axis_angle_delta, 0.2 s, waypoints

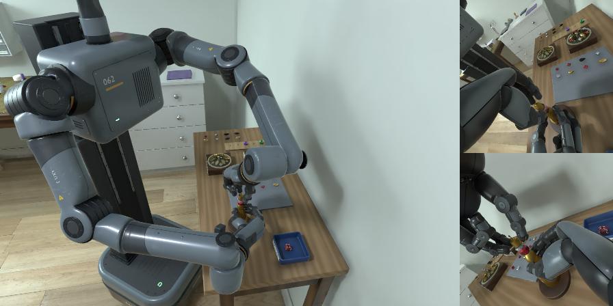R 500 -24 837, -67 70 -26, 73 69 0, 16, tips 17 29 124, 25 60 125, 6 63 124, -14 43 56. L 494 -22 900, 0 1 -100, 85 -52 0, 23, tips 17 -27 123, 25 -67 124, 6 -66 124, -13 -40 67. Base. Camera 709 -512 1441, -37 72 -59, 89 45 0

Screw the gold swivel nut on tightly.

right position: 0.0 0.0 -0.1; rotation: -0.19 -0.76 0.62 0.2; gripper: 0.2; thumb: 0.2 3.2 -1.3; index: -0.1 -1.5 -0.6; middle: 0.0 -1.9 -0.9; ring: 0.0 0.0 0.0
left position: 0.0 0.2 0.0; rotation: -0.01 -0.01 1.00 49.8; gripper: 2.2; thumb: 0.0 0.0 0.0; index: 0.0 0.0 0.0; middle: 0.0 0.1 0.0; ring: 0.0 0.0 0.0
